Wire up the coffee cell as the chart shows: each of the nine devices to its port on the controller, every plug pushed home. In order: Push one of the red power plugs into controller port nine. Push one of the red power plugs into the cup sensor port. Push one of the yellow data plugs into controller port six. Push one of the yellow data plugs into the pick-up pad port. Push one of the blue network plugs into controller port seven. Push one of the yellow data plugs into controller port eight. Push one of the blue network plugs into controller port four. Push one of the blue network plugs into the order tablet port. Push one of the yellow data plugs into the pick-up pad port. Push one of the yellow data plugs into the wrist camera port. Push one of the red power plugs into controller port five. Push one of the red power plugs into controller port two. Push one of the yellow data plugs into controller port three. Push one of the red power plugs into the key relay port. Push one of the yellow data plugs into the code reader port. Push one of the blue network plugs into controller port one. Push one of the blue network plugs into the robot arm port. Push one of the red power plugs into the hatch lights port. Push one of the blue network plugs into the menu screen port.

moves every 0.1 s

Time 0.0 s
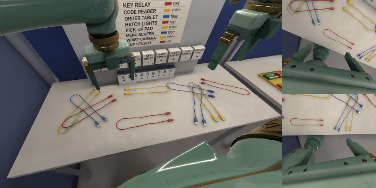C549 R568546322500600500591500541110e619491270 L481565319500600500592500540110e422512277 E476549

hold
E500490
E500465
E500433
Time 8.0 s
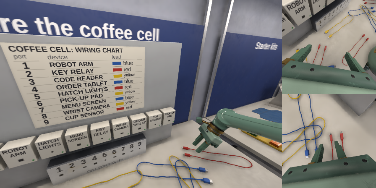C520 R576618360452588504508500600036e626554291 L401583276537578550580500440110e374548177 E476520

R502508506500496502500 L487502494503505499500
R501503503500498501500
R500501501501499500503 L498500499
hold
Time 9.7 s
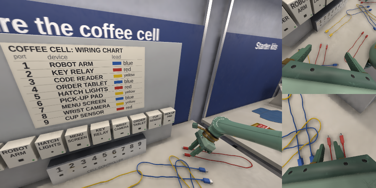C520 R571628361451587509518499598030e624558293 L398583274540577550578500437110e375548175 E476520

R492513500500504500500
R493511501
R494508501
R497505501
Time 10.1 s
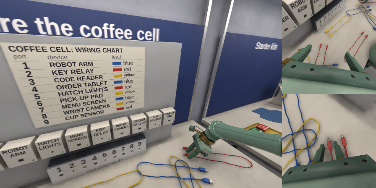C520 R568632362451587510520500598030e623560294 L398583274540577550578500437110e375548175 E476520

R499503500
hold
hold
hold
R500499500500500500470
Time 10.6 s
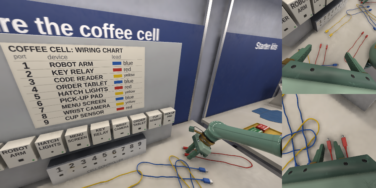C520 R568633362451587510520500598030e623561294 L398583274540577550578500437110e375548175 E476520

hold
hold
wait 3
R500498500
R500495500
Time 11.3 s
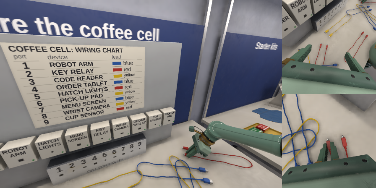C520 R568632362451587510520500598011e623561294 L398583274540577550578500437110e375548175 E476520

R499491499
R498488499
R495486499500503500500
R489487498500505500500
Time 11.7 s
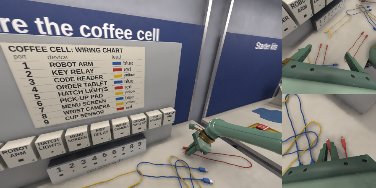C520 R567628362452587511522500598011e624559294 L397583274540577550578500437110e375548175 E476520

R481490496500508500500
R474493495500511500500
R470495495500513500500
R468496494500514500500
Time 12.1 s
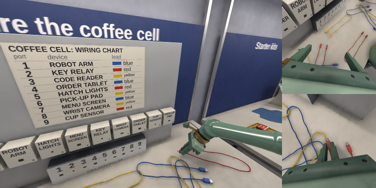C520 R557625360454587518536500593011e623558294 L398583274540577550578500437110e375548175 E476520

R467497493500515500500
R466496494500515501500
R467496494500515501500
R467497494500515500500
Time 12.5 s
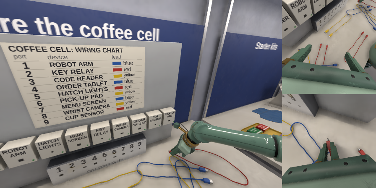C520 R542623357459587528556500583011e620563297 L398583274540577550578500437110e375548175 E476520

R467497494500515500500e483513516
R468497494499515500500
R468497493499515500500
R468498493500515500500
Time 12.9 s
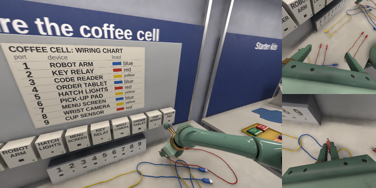C520 R529623355466587535572500569011e612569304 L397584274540577550578500437110e375548175 E476520

R468497493500516500500
R468496493500516500500
R469496494499515500500
R469497495499514500500
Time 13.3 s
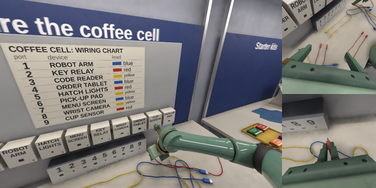C520 R515621352475587542586500551011e599577312 L397584274540577550578500437110e375548175 E476520

R472498498500511500500
R478499500500509500500
R486500504500506500500
R491501506500503500500
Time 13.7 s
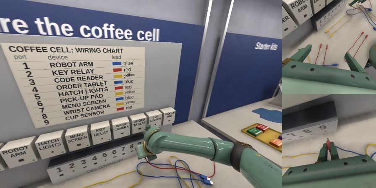C520 R505621352481588544592500538011e587580317 L397584274540577550578500437110e375548175 E476520

R495501506
R498500504
hold
R500499500
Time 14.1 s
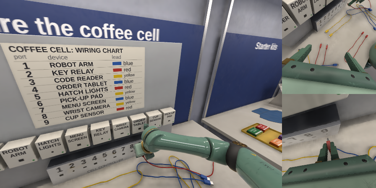C520 R504621354482588545593500538011e585581317 L397584274540577550578500437110e375548175 E476520

hold
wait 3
R500501502
R499501505
R498501506
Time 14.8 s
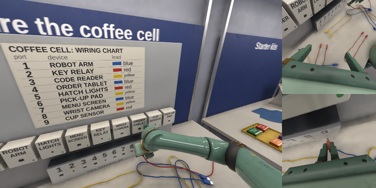C520 R503622356482588544593500538011e585581318 L397584274540577550578500437110e375548175 E476520

R498500506
hold
R499499502
hold
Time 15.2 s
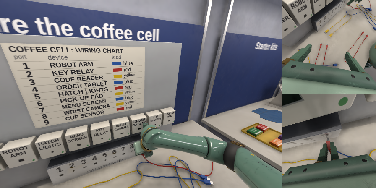C520 R503622357482588545593500538011e584581318 L397584274540577550578500437110e375548175 E476520

hold
hold
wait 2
R500500501
R499499502
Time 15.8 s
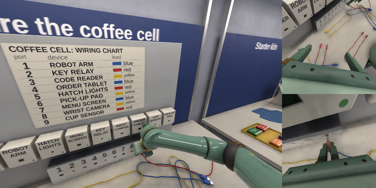C520 R503622358482588545593500538011e583581318 L397584274540577550578500437110e375548175 E476520

R498499503
R499499504
R499500504
R499500504500501500500
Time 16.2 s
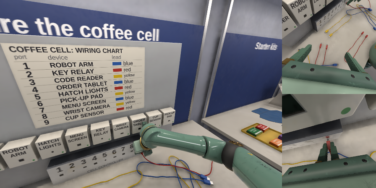C520 R502622359482588544593500538011e583581318 L397584274540577550578501437110e375548175 E476520

R499500505
R499500505
R499500505
R498500505
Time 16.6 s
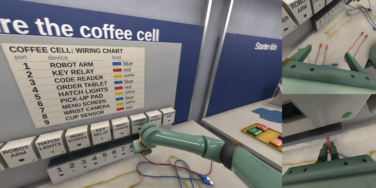C520 R502622360482588544593500537011e582581319 L397584274540577550578501437110e375548175 E476520

hold
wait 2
R499500503
R499500504
R499500505
